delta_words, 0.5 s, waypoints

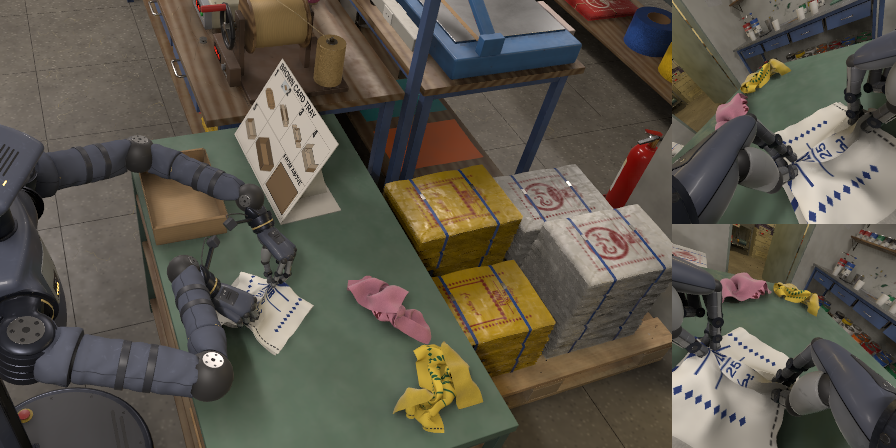R -62 1377 1007, 24 95 19, 92 -16 -36, 0, tips 16 34 125, 23 50 126, 7 48 126, -10 41 57, -22 41 51. L -5 1378 1120, -1 95 -30, -84 16 52, 0, tips 17 -33 125, 24 -49 125, 5 -48 126, -10 -42 56, -22 -42 51. Base. Camera 2270, 8 72 69, 99 -11 0

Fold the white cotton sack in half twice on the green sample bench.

R left 20 up 60 near 10 tipaway 2 ccw 8 tipleft 6 close 1t501527489i498488494m498488493r499501499l500500500 L left 40 up 60 tipaway 2 ccw 8 tipleft 6 close 1t501475490i496511495m499512492r500499500l501502501 B500500500
